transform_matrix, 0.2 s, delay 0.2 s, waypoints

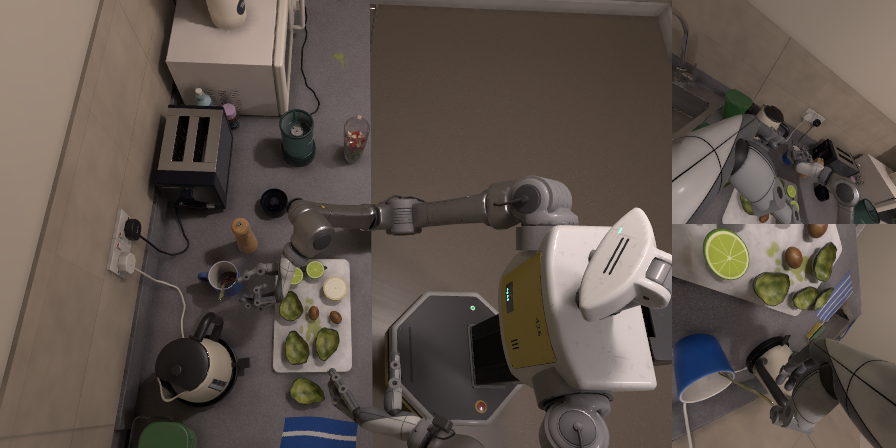R 752 -65 1087, 97 18 -18, -25 80 -54, 30, tips 15 27 134, 26 74 136, 7 74 135, -11 44 71. L 478 124 1301, 20 -89 -40, -92 -31 22, 104, tips 9 10 133, 25 -111 135, 6 -113 135, -11 -113 131. Camera 564 184 2219, -3 -35 -94, -100 -2 4
right matrix: -0.041 -0.252 0.967 0.752 -0.569 0.801 0.184 -0.065 -0.821 -0.543 -0.176 1.087; gripper: 0.030; thumb: 0.015 0.027 0.134; index: 0.026 0.074 0.136; middle: 0.007 0.074 0.135; ring: -0.011 0.044 0.071
left matrix: 0.322 -0.925 0.203 0.478 -0.326 -0.310 -0.893 0.124 0.889 0.222 -0.401 1.301; gripper: 0.104; thumb: 0.009 0.010 0.133; index: 0.025 -0.111 0.135; middle: 0.006 -0.113 0.135; ring: -0.011 -0.113 0.131

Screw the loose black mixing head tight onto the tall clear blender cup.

right matrix: 0.061 -0.245 0.968 0.746 -0.683 0.697 0.219 -0.087 -0.728 -0.674 -0.125 1.094; gripper: 0.056; thumb: 0.012 0.013 0.134; index: 0.026 0.088 0.136; middle: 0.007 0.089 0.135
left matrix: 0.322 -0.925 0.203 0.478 -0.327 -0.310 -0.893 0.124 0.889 0.221 -0.402 1.301; middle: 0.006 -0.112 0.136; ring: -0.011 -0.112 0.131
